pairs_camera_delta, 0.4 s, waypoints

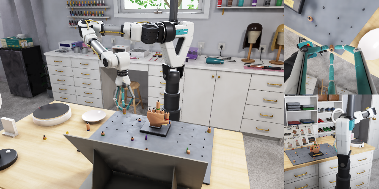R -107 78 1229, 1 92 40, -94 -12 31, 27, tips 0 -20 199, 17 10 199, -17 10 200. Base. Camera 611, -1 -92 -40

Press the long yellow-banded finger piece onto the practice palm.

position x=+0 y=+6 z=+3 rotation rx=-0.1 ry=+0.0 rz=+0.0 grip=-15 thumb thumb_x=+0 thumb_y=+7 thumb_z=-1 index index_x=-7 index_y=-4 index_z=-2 middle middle_x=+7 middle_y=-4 middle_z=-2 | base forward=+0 left=+0 turn_left=+0.0
